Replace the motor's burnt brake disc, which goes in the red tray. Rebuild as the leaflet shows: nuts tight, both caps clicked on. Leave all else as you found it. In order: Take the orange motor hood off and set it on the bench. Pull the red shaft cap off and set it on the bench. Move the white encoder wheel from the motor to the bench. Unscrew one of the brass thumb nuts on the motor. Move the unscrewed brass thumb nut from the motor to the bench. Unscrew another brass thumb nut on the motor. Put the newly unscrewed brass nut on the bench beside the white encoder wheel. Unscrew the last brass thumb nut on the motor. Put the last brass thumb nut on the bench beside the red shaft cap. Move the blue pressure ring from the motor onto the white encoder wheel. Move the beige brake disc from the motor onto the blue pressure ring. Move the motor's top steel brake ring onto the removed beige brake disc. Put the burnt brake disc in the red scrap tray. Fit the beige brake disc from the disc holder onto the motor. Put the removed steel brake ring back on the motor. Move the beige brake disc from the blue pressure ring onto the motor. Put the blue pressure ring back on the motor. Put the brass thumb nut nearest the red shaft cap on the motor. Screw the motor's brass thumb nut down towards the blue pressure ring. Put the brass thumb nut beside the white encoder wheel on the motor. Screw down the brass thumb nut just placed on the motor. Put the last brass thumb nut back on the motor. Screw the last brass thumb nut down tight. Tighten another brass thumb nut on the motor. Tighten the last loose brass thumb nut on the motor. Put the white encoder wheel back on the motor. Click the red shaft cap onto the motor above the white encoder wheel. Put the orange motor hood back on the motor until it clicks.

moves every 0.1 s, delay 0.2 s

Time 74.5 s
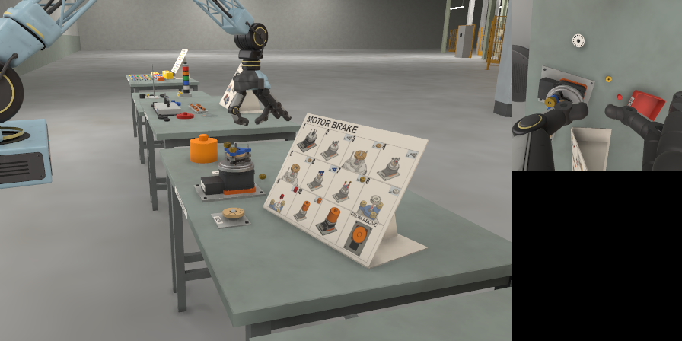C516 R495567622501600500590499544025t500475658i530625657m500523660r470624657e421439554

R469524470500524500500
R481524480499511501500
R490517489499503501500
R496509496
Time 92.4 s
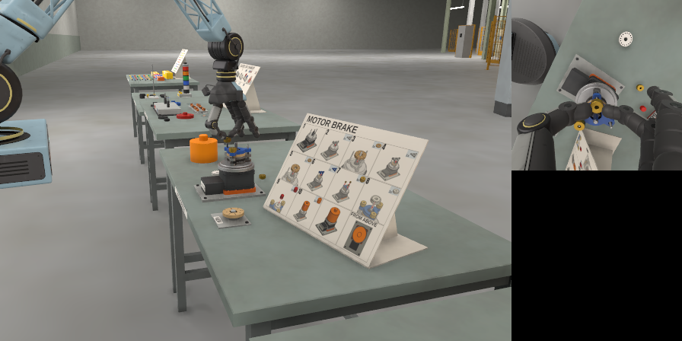C516 R477575604500600500569500573014t500480658i530595676m500518661r470606672e417429542

hold
R504495513
R508493528
R513503545
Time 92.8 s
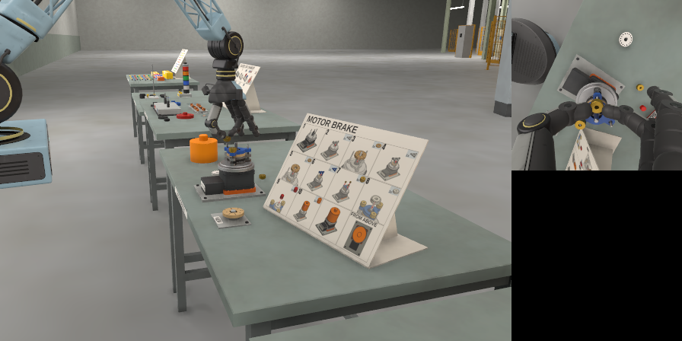C516 R477575605500600500569500573014t500480658i530595676m500518661r470606672e417429542

R515520553
R514538552
R511551543
R507560529t500518488m500471482
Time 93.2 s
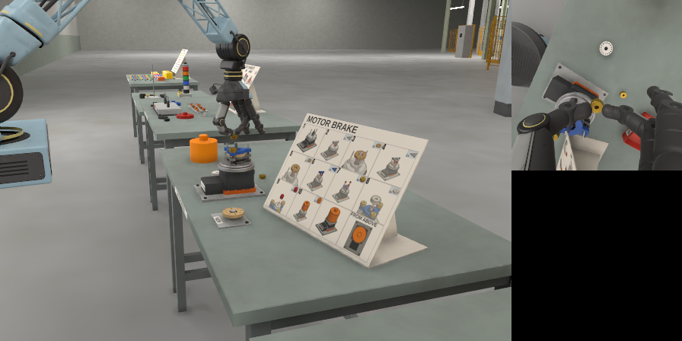C516 R483578623499600499569501573014t500480658i530595676m500518661r470606672e421438551

R505562518
R503555509
R502543505
R501530501
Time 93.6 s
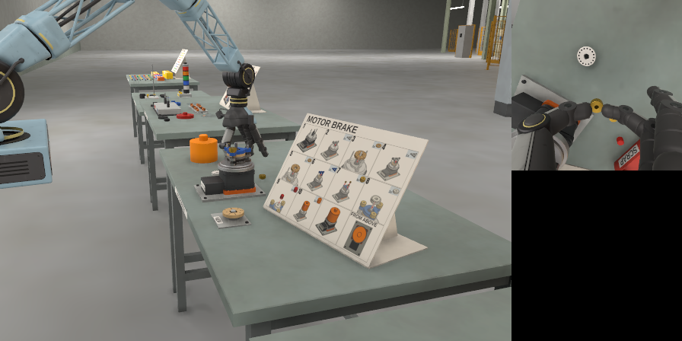C516 R486602634499600499569502573014t500480659i530595676m500518661r470606672e429457565

R500520500
R500510499
R500503500
R500501500
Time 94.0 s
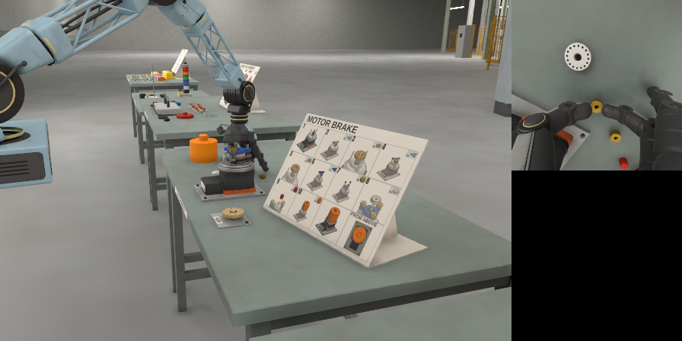C516 R486614635499600499569501573014t500480659i530595676m500518661r470606672e433465570

hold
Rt500514491m500477486r500501499
Rt500505497m500492496r500501500
Rt500499500m500500501
Rm500501500r500501499
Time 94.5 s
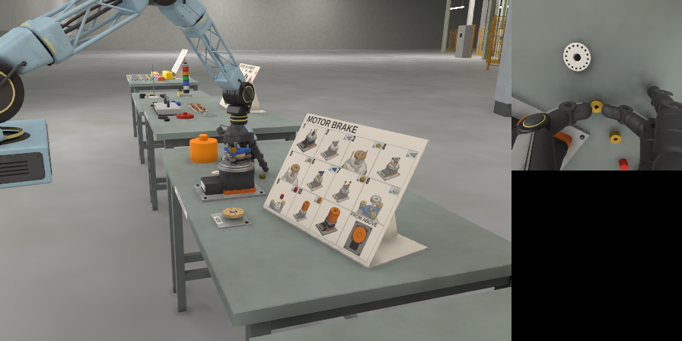C516 R486614635500600500569500573014t500480659i530595676m500518661r470606672e433466570

Rt500498500
Rm500502499r500499501
Rt500496500m500504500r500498502
Rt500495500i500507497m500506500r500506496
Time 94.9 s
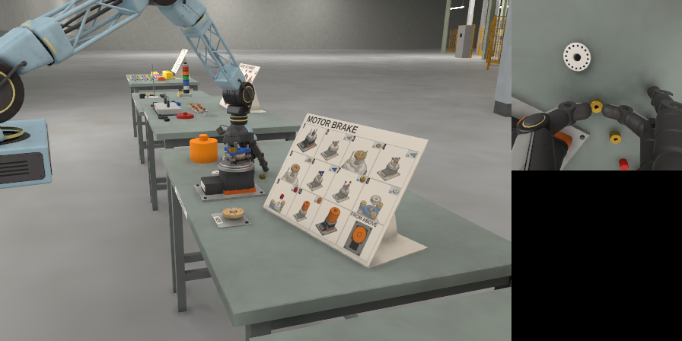C516 R486614635500600500569500573015t500480658i530595676m500518662r470606672e433466570

Ri500514492m500504500r500510493
R500500500i500527482m500502499
R500494500500502500500m500500499r500509493
R500482500500507500500r500508494
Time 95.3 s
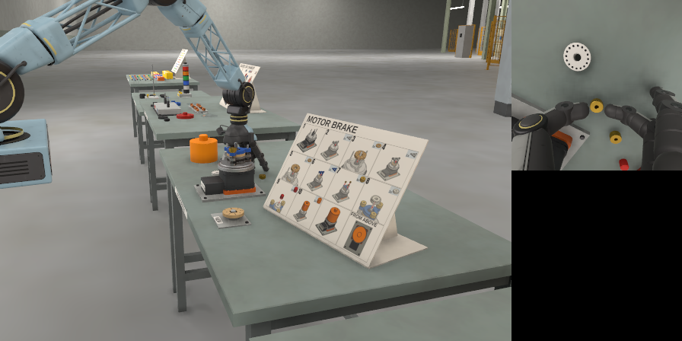C516 R486614635500600500569500573024t500475658i530601673m500523661r470610669e433466570

R501467498500516500500r500508493
R500452493500529500500i500502498r500507494
R501446487500540500500t500501500i500502499
R503447481500546500500r500505496
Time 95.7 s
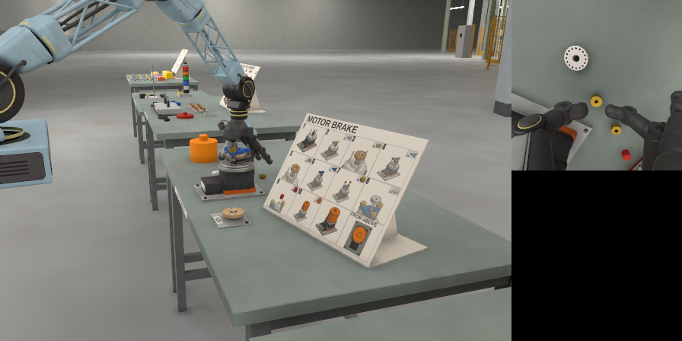C516 R486608635500600500576500565026t500474658i530623658m500523661r470620661e430461569

R504455476499547501500r500502498
R505462472499547501500
R503467467499547500500r500502498
R502471462499547500500
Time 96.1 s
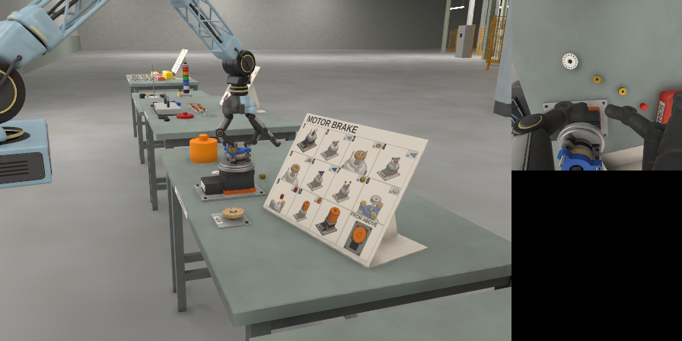C516 R487587628500600501600500509025t500475658i530625657m500523661r470624658e419447565

R500476457500547500500
R497481451500546500500
R493488448499543500500
R489497449499535501500
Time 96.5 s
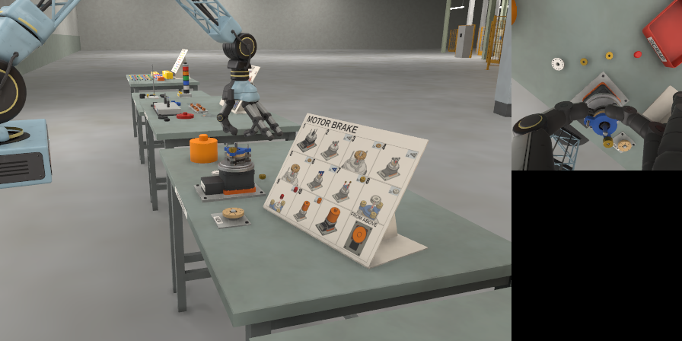C516 R488575613500600501583500445025t500475658i530625657m500523661r470623659e410437561

R489505456499525501500
R492510469499512500500
R494510483
R497507494
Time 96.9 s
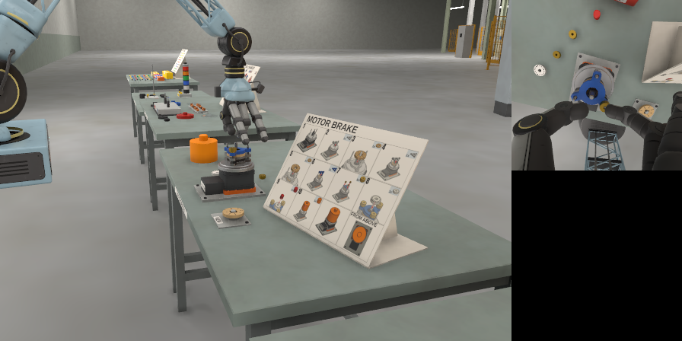C516 R484573593500600501545501411025t500475658i530625657m500523661r470623659e403429555

R499502498
hold
hold
R500510500
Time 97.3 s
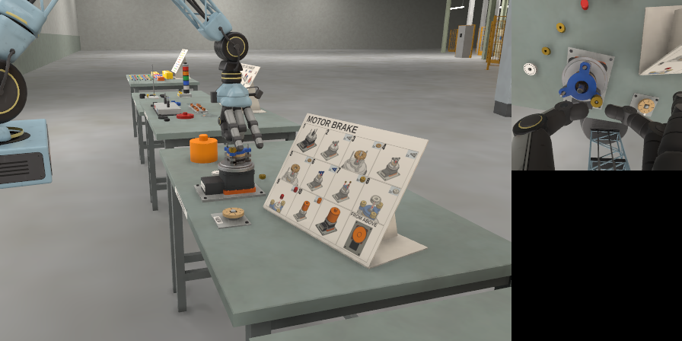C516 R482576589500600500542500409025t500475658i530625657m500523661r470623659e403428554

R499518499
R499515499
R500505500
hold
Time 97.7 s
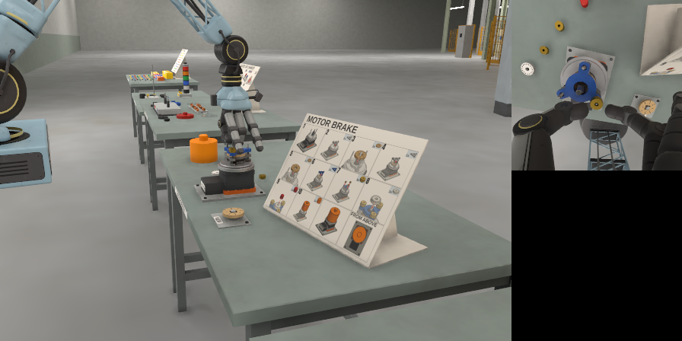C516 R482579588500600500543500410025t500475658i530625657m500523661r470623659e405430555

R500500500
Rt500502500m500498500r500502498
Rt500505500m500494500
hold
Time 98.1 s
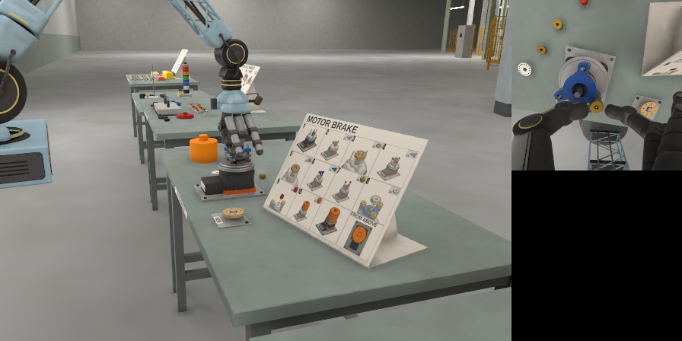C516 R482580588500600500543500410025t500475658i530625657m500523661r470623659e405431556

Rt500504500m500494500
Rt500503500m500494500
Rt500500499m500499500
Rt500506496i500497503m500488493r500501499
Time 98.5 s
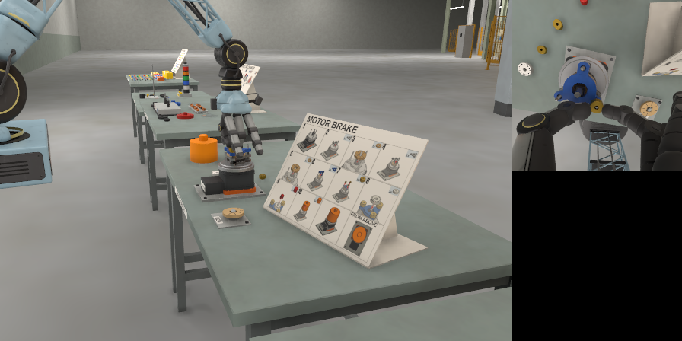C516 R482581588500600500543500410015t500479658i530625657m500518661r470622659e405431556

Rt500513491i500493506m500477484r500497502
Rt500519488i500493506m500469477r500494505
Ri500492506r500492506
Rt500520488i500492506m500467477r500494504
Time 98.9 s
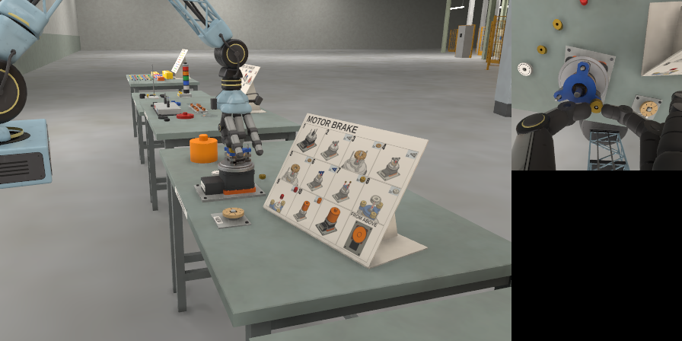C516 R482580588500600500543500410014t500479658i530622659m500517661r470620661e405431556

Ri500492506r500496503
Ri500492505r500499501
Rt500520487i500492505m500467476
Ri500492505
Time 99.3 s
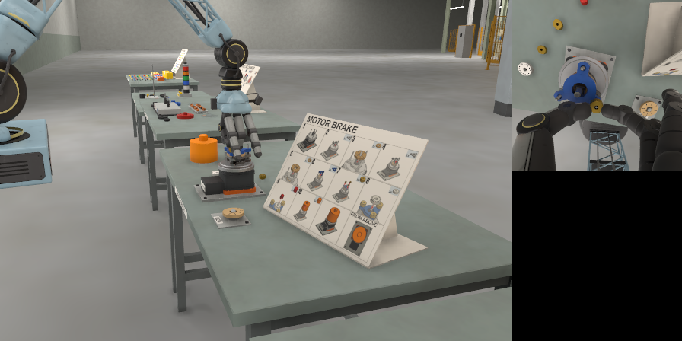C516 R482580588500600500543500410014t500480658i530613667m500517661r470607671e405430556

R500500500500497500500i500492505
R500500500500481500500
R500500500500462500500
R500500501500451500500
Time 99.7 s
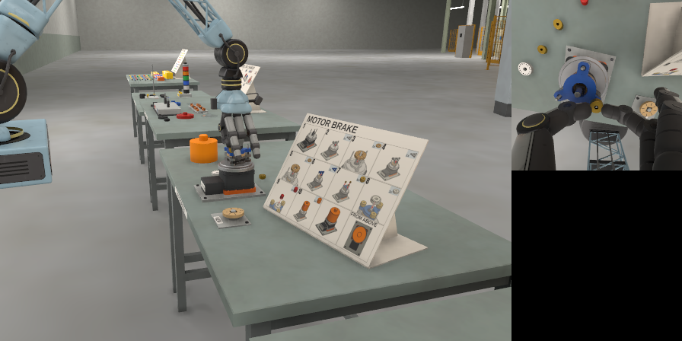C516 R482580588500600500544500410014t500480658i530603673m500517661r470608670e405430555

R500500501500449501500
R500500501500449501500
R499500501500449500500
R499500501501450500500
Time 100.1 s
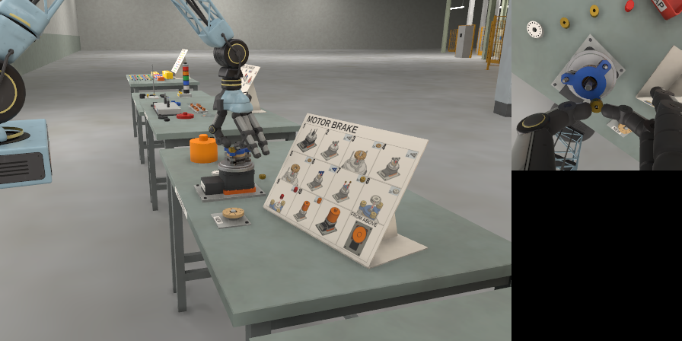C516 R482580588500600500591500460014t500480658i530600675m500517661r470609670e412429547

R499500501500450500500
R499500501500450501500
R499500501500453501500
R499500500500470501500
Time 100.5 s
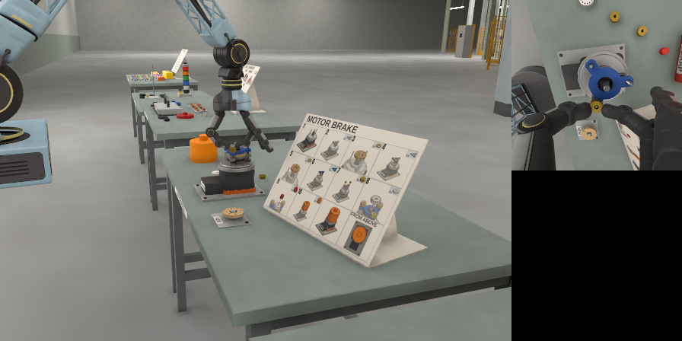C516 R482580588500600500598500522014t500480658i530600675m500517661r470609670e416428542

R499500500500488500500
hold
hold
Rt500515491m500474483r500499500
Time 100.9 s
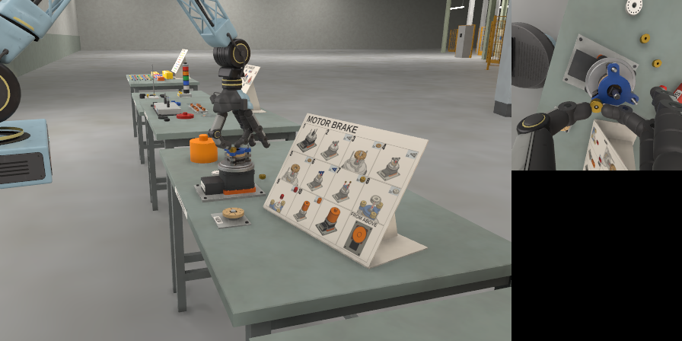C516 R482580588500600499578500563014t500480659i530600675m500517661r470609670e419428537

R499501500t500505497m500490495r500499500
Rt500499500m500500501r500501500
Rm500501500r500501500
Rt500499500r500499501
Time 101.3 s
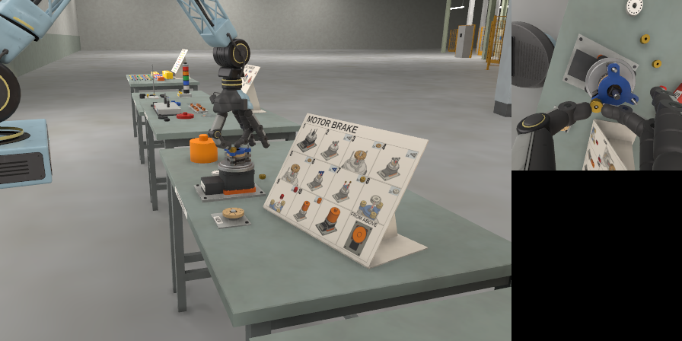C516 R482580588500600500578500563014t500480659i530600675m500517661r470607670e419428537

R499501500t500498500m500502500r500500501
Rt500496500m500504500
R500500500500503500500t500496500m500506500
R500500500500517500500i500502499r500501499
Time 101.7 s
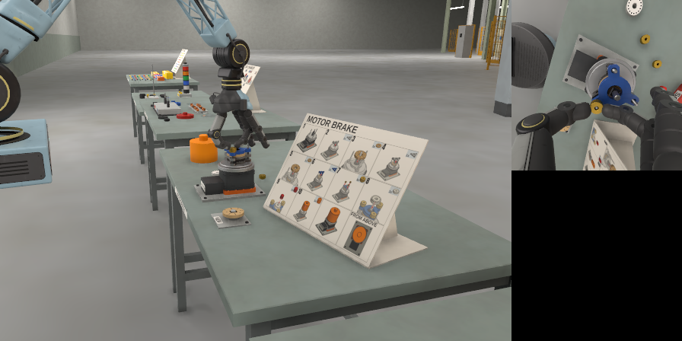C516 R482581589500600500578500562018t500478658i530600675m500519661r470608670e419428537

R500500499500532500500i500513492m500502500r500507495
R500501500500541500500t500500499i500514491m500499499r500514490
R500501500500542500500i500513491
R500501500500542500500i500512491r500507494
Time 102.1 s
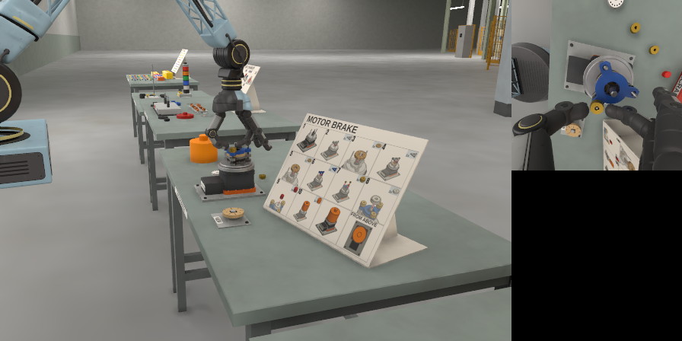C516 R482581589500600500593500536025t500475658i530606671m500524661r470609670e418429540

R500500501500539499500i500511491r500507494
R502500509500525499500i500509493r500506495
R505500516
R510501508
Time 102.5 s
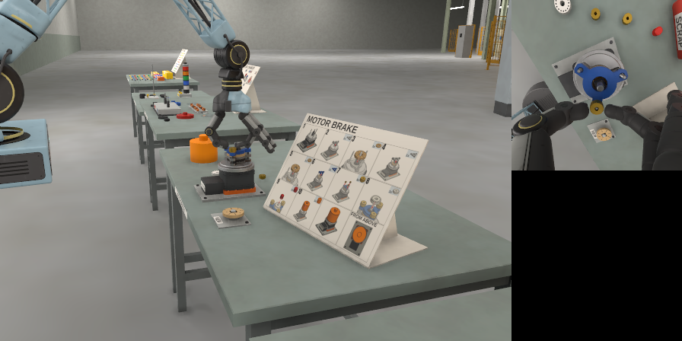C516 R482581589500600500598500480023t500476657i530621660m500522661r470621660e413429546

R511501494
R506500481
R498500475500500500500t500502500
R492501476t500505499
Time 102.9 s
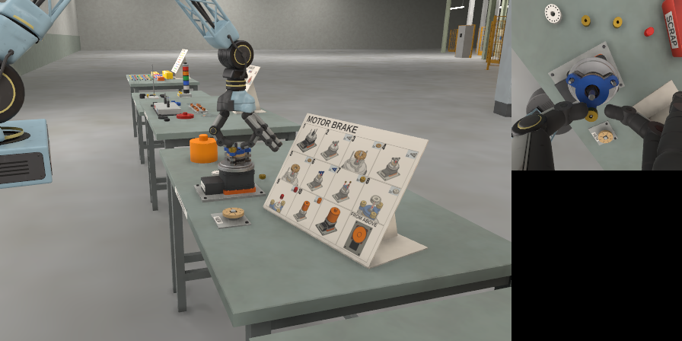C516 R485581591500600500597500477026t500473658i530624657m500522660r470625657e414431548

R487501484t500506499
R484500499t500505499
R485500511t500502500
R494500519t500500499
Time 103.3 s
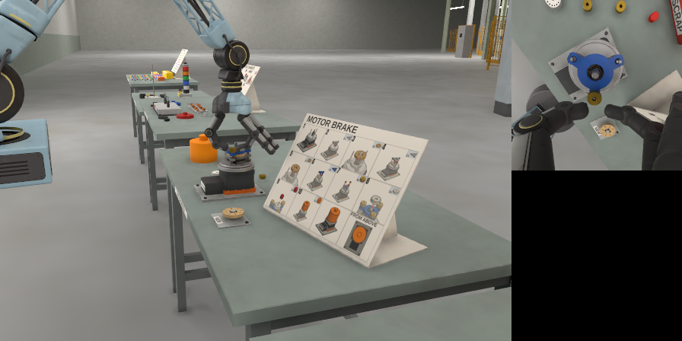C516 R481581584500600500597500477023t500476658i530624657m500522660r470625657e413428544

R502501523t500499500
R509501523m500494498
R513502515m500493498
R516500501m500494498
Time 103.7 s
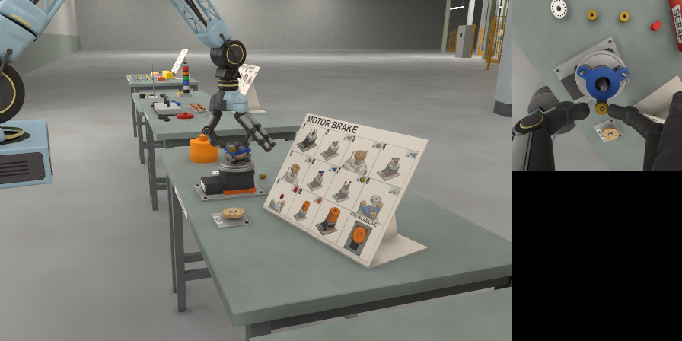C516 R480581591500600500597500476027t500477658i530624657m500527661r470625657e411428547

R515499488m500499500
R507498479
R499499475
R492501476t500505498m500501500
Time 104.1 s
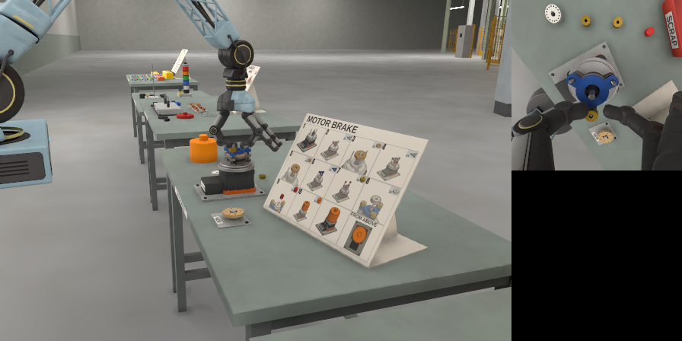C516 R485581591500600500597500477024t500473659i530624657m500520660r470625657e414431548

R488502484t500506498
R484501499
R484500512t500502499
R492500520t500499500
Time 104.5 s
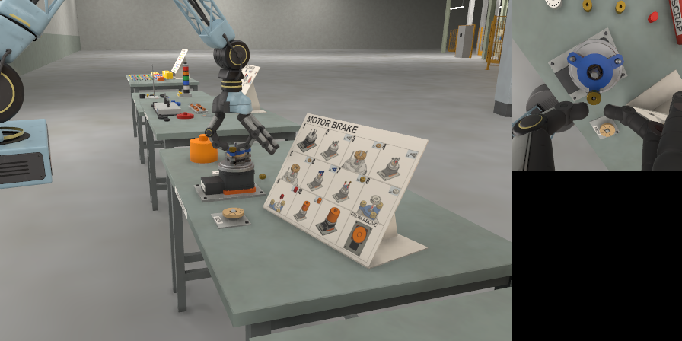C516 R481581584500600500597500477022t500476658i530624657m500521660r470625657e413428544

R501501523t500499500
R508502523m500494499
R513502515m500492499
R515501501
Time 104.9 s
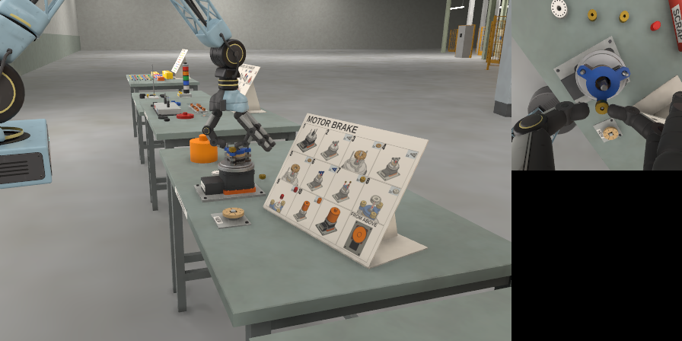C516 R480581591500600500597500476027t500476658i530624657m500527661r470625657e411428547

R515500488m500499499
R506499479m500501500
R498498476
R492500477t500505499
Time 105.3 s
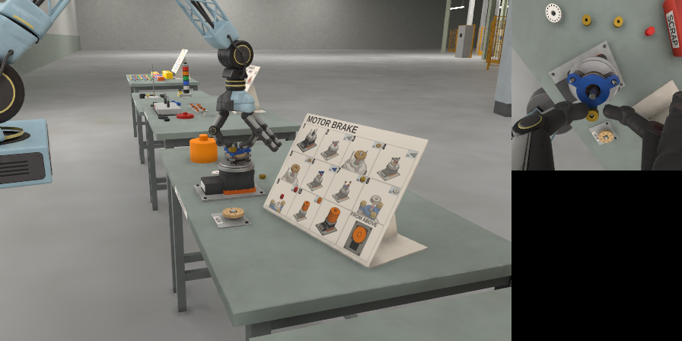C516 R485581591500600500597500477024t500473659i530624657m500520660r470625657e414431548

R487501485t500505499
R484501499
R484500511t500501500
R493501520
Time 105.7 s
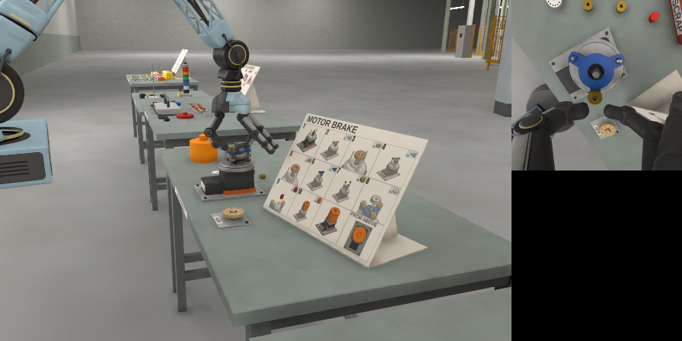C516 R481581584500600500597500477021t500476658i530624657m500521660r470625657e412428544

R502501524
R510503525
R513503517m500492498
R516502501m500493498
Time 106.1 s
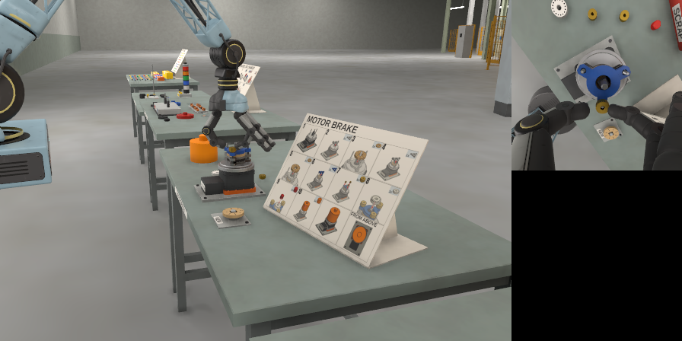C516 R480581590500600500597500476027t500477658i530624657m500527661r470625657e411428547

R516500488m500498500
R508500479
R499499476m500501500
R492500476t500504498m500501500
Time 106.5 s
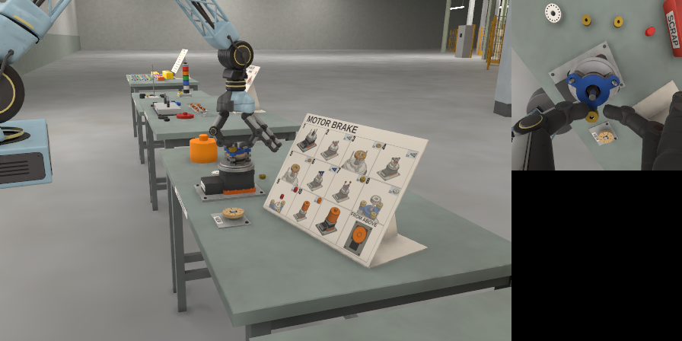C516 R485581591500600500597500477023t500474659i530624657m500520660r470625657e414431548

R488500484t500506498
R485500499t500505498
R484499512t500501499
R492499520
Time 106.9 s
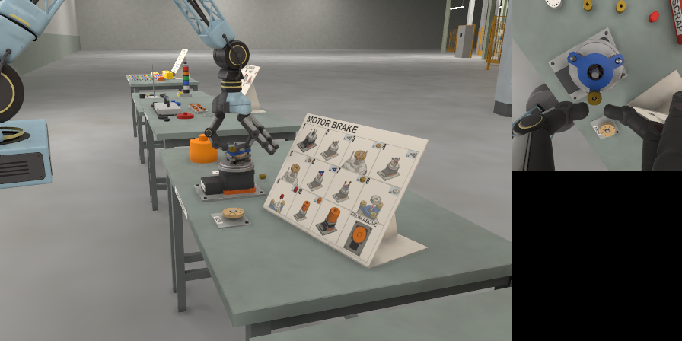C516 R481581584500600500597500477022t500476658i530624657m500521660r470625657e413428544

R500500524
R508501524m500494498
R511502516t500500501m500492498
R515501501m500493498
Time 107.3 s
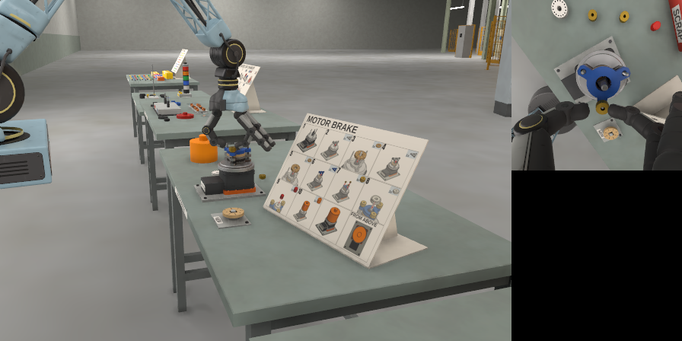C516 R480580591500600500597500476028t500477657i530624657m500528661r470625657e411428547

R516500488m500498500
R509499479m500501500
R499499476
R492501476t500504498
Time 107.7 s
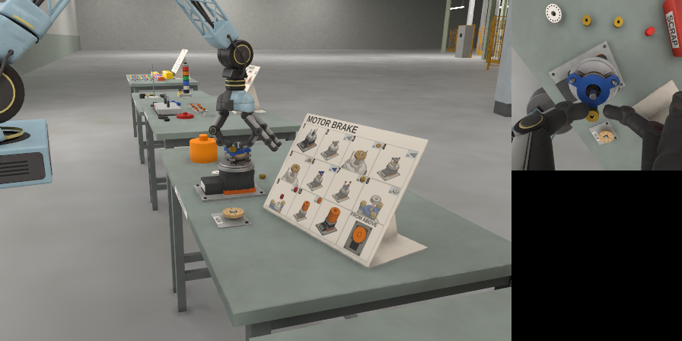C516 R485581591500600500597500477023t500474659i530624657m500520660r470625657e414431548

R488502484t500505498
R485501499
R485500512t500501499
R493500520
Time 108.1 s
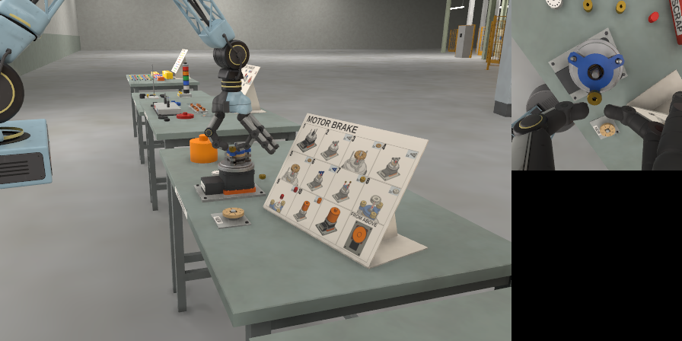C516 R480581584500600500597500477022t500476658i530624657m500522660r470625657e412427544

R502501523t500499500
R509502523m500494499
R512502514m500492498
R508501497m500494499
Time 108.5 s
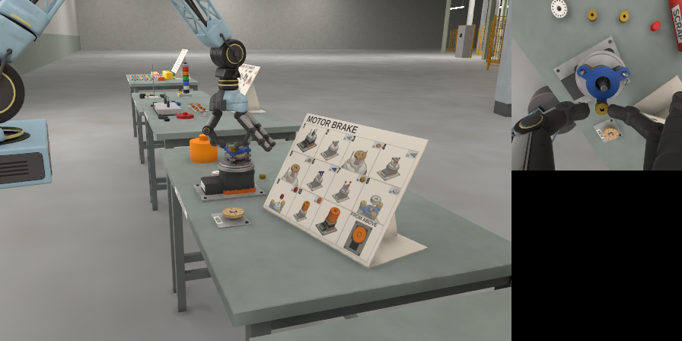C516 R480581591500600500597500476027t500476657i530624657m500527661r470625657e411428547

R502500483m500499500
R497499485
R498499494
Rm500501500
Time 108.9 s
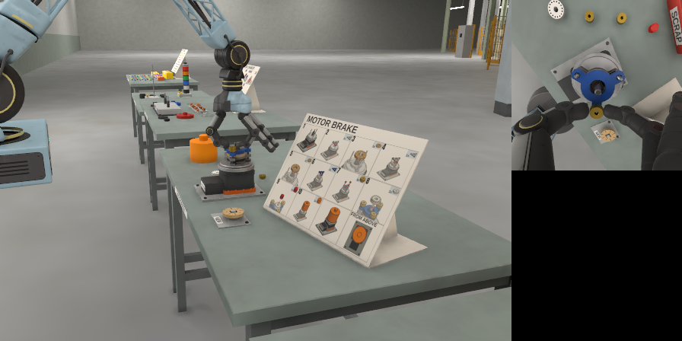C516 R482581589500600500597500477021t500476658i530624657m500520660r470625657e413430548

R500500500
hold
hold
R502500510
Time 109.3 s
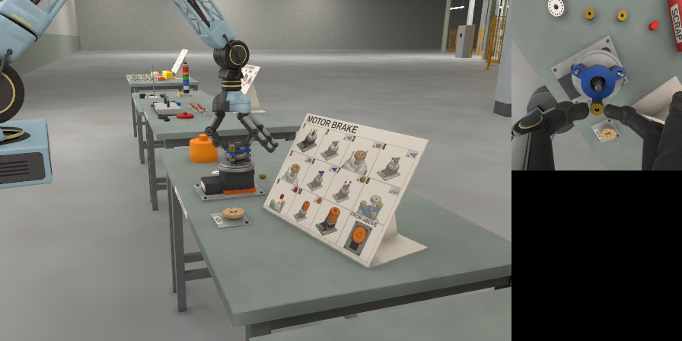C516 R482581589500600500597500477022t500476658i530624657m500522660r470625657e413429547

R504500517
R508500509
R511501493
R507499480
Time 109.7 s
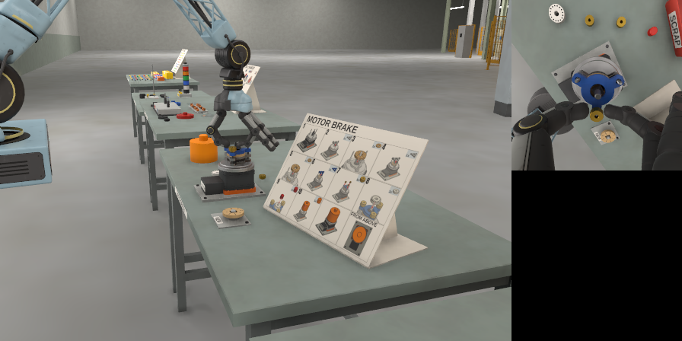C516 R483581593500600500597500477022t500476658i530624657m500522660r470625657e413430548

R499500476
R492501477t500505499
R487502484t500506499
R484501500t500505499
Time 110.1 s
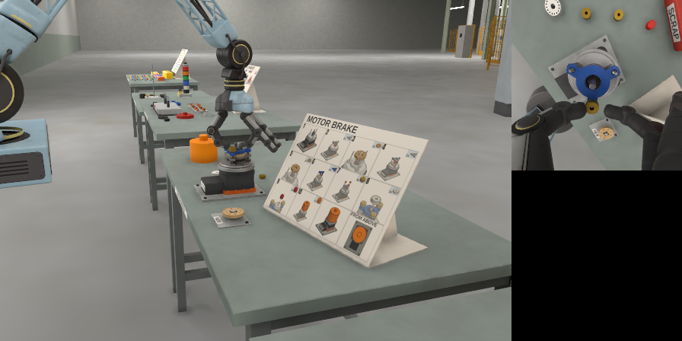C516 R484581586500600500597500477026t500472659i530624657m500522660r470625657e414429546

R485500512t500501500
R493500519
R501501523
R509502523m500494499
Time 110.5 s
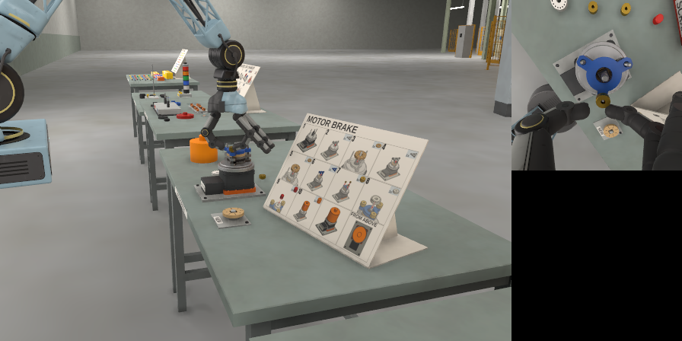C516 R479581587500600500597500476026t500477658i530624657m500527661r470625657e411427546

R513502516m500491498
R515501500m500493498
R514499488m500498499
R507499481m500501500
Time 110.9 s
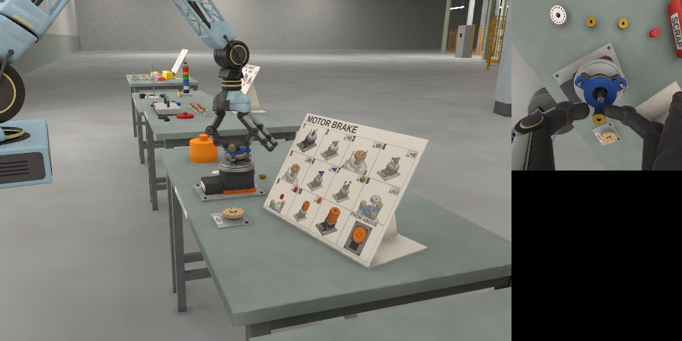C516 R483581593500600499597500477020t500476658i530624657m500520660r470625657e413431549

R500499477
R493500478t500504498
R490500485
R492498503t500505498
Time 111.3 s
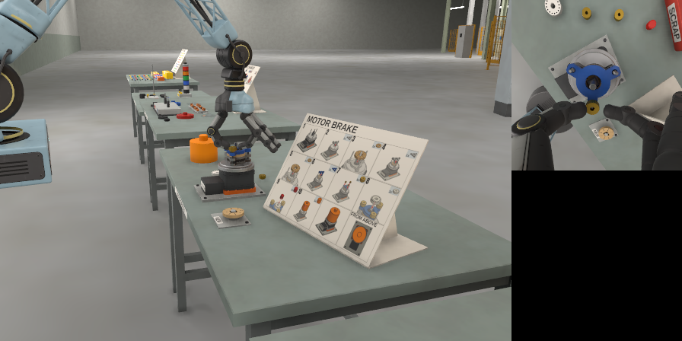C516 R484581586500600500597500477025t500472660i530624657m500521660r470625657e414430546

R497496517t500501499
R502497516
R501499506t500499500
hold
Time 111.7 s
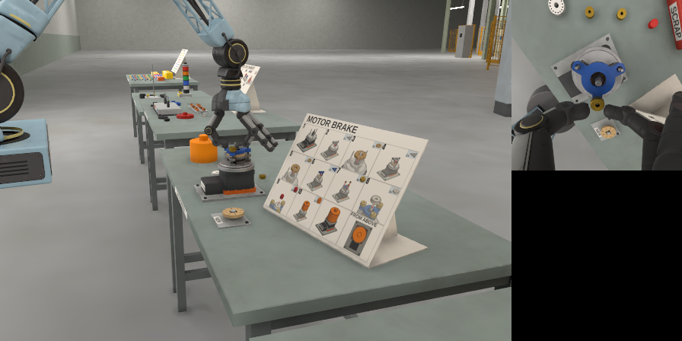C516 R482580588500600500597500477021t500477657i530624657m500521660r470625657e412428545

hold
Rt500501500m500499500
Rt500505500m500495500
R500499500
